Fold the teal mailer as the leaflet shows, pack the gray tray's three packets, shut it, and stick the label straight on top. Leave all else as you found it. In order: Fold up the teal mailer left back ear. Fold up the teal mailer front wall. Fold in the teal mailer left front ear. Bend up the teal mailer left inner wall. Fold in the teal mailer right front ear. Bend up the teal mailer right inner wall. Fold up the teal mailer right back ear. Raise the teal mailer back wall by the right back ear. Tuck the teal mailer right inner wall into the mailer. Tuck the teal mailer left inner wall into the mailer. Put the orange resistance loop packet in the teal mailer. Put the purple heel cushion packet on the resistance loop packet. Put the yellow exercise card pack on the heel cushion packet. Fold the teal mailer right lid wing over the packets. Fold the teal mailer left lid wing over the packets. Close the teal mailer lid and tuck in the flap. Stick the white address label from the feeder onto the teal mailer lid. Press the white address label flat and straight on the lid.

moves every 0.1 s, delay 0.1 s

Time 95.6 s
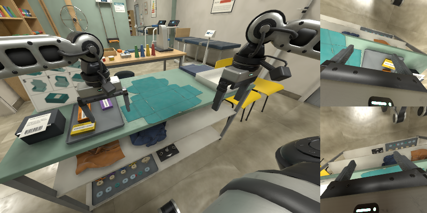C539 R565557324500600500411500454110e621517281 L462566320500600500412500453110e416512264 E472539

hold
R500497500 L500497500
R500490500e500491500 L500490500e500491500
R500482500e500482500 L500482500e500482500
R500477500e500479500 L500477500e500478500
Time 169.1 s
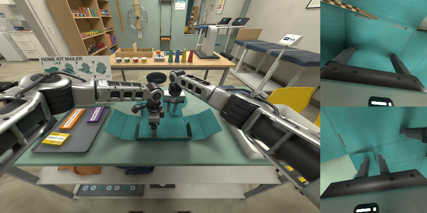C541 R524602365493600501400493501026e564545303 L499611339500600500501500600103e439535305 E500540

R512458501e513480503
R507475501
R502493501499500500500
hold
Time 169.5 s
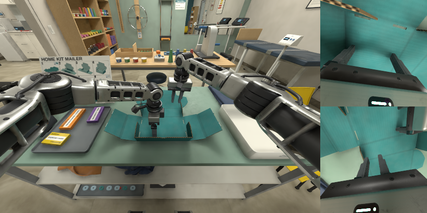C541 R528588365493600501400493501026e568540304 L499611339500600500501500600103e439535305 E500540

hold
hold
hold
R500502502
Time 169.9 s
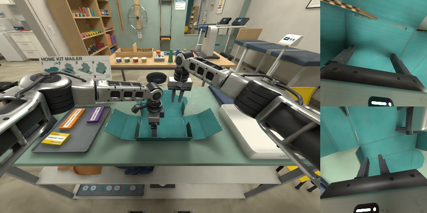C541 R528588365493600500400493501026e568540304 L499611339500600500501500600103e439535305 E500540

R500503502
hold
hold
hold
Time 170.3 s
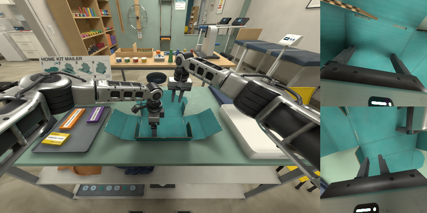C541 R528588365493600500400493501026e568540304 L499611339500600500501500600103e439535305 E500540

R515500504507500498510
R528500506513501495500
R531507507514501495500
R523515508511500496500
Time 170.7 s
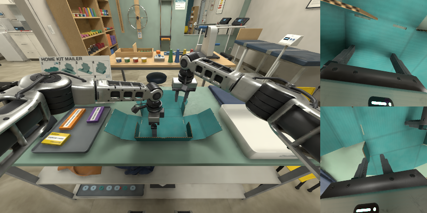C541 R537589367499599516400498501036e580542301 L499611339500600500501500600103e439535305 E500540

R513524508506500498500
R504527507
R501519504
hold
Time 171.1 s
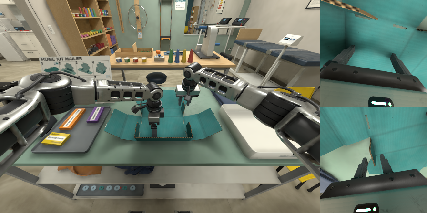C541 R540598369500598521400500501036e582546299 L499611339500600500501500600103e439535305 E500540

hold
R500501501500500500464
hold
hold
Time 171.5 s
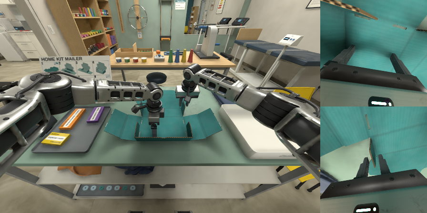C541 R540598369500598521400500501003e582546300 L499611339500600500501500600103e439535305 E500540

R501502502
hold
hold
R501497492499500499505
R500493482
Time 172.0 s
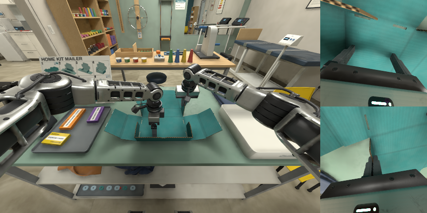C541 R540598369500598521400500501002e584547299 L499611339500600500501500600103e439535305 E500540

R499492474
R499495472e518498493
R498499472e517500492
R498503471497499500505e516501492
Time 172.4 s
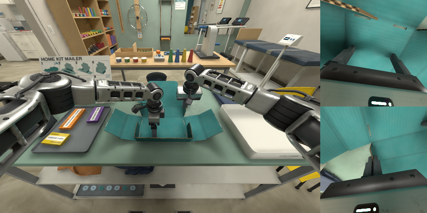C541 R540595359501597523400500502003e591546296 L499611338500600500503500600103e439535305 E500540

R498508471
R498512472
R498517474
R498522474
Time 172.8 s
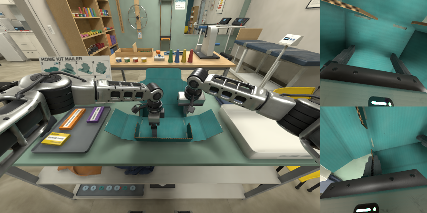C541 R540596350500597526400500503003e597548292 L499611338500600500503500600103e439535305 E500540

R498526479
R499529485
R499530492
R499528499
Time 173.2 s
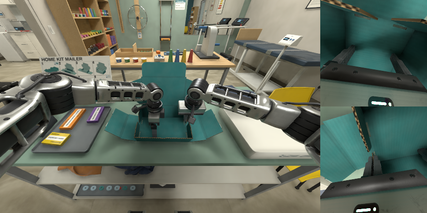C541 R540604342501597523400500502003e599553290 L499611339500600500503500600103e439535305 E500540

R499520503
hold
hold
R500508503
